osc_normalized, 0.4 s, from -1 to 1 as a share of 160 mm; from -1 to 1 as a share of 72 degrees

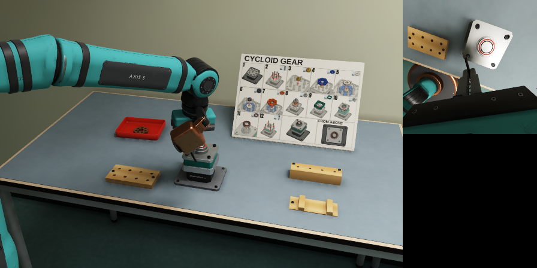R 480 -370 137, 6 12 -99, 43 -90 -8, 4. Camera -499 -557 749, 86 14 -49, 15 -99 -1

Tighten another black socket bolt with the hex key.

[-0.014, 0.038, 0.000, 0.001, -0.002, -0.171, 0.99]
